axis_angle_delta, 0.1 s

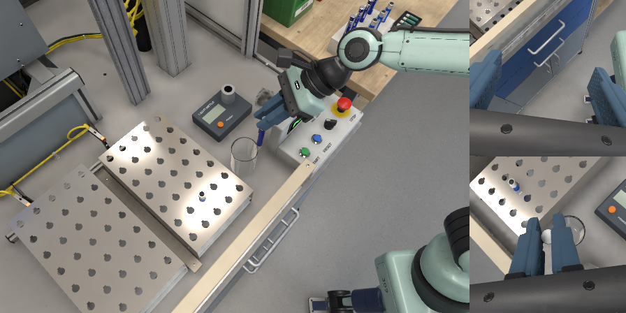R 384 -427 1119, 64 9 -76, 14 -99 0, 14. L 289 60 1185, 5 -78 -63, -96 13 -23, 94. Camera 486 -64 1675, -6 -45 -89, -100 6 4

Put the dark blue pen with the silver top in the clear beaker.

right position: -1.2 -1.0 0.0; rotation: -0.01 0.24 -0.97 0.9; gripper: 0.7
left position: 0.0 0.0 0.0
